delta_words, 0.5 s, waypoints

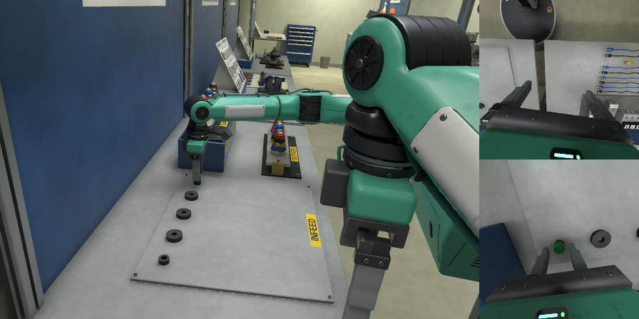R -99 501 1015, 1 100 0, -8 0 -100, 40. L 132 244 292, 0 100 1, -24 1 -97, 110. Camera 537, 3 40 92, 100 -7 0

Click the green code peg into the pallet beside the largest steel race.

R down 4 tipaway 0 close 40 L right 0
